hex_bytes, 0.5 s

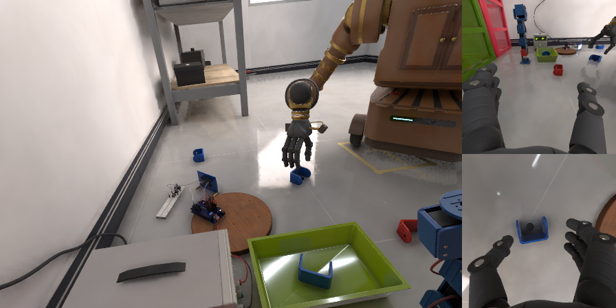R 211 405 680, -3 96 -27, -73 -21 -66, 87, tips 0 -53 145, 23 52 147, 0 52 147, -23 52 147. L 736 349 323, -99 7 -12, -12 10 99, 126, tips 0 76 145, 23 -74 147, 0 -74 147, -23 -74 147. Camera 493, -4 46 88, 100 10 0

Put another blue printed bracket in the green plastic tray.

7F17E084C8018017FB4D78008008008008008008008008008008008007B980F800803800800000800800800800800800800800800800800800
